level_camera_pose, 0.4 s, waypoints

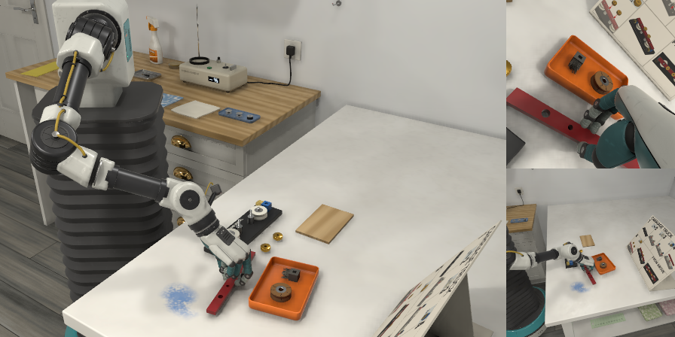R -39 804 970, 0 100 0, 91 0 -41, 16, tips 14 28 125, 24 59 125, 6 60 125, -10 43 56, -22 42 51. Base. Camera 825, 0 47 88, 100 -1 0
R490701493500600500591500459016t500500500i500500500m500500500r500500500l500500500 B500500500

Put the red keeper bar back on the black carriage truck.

R490699493500600500591500459002t503525492i497489496m499491496l501500500
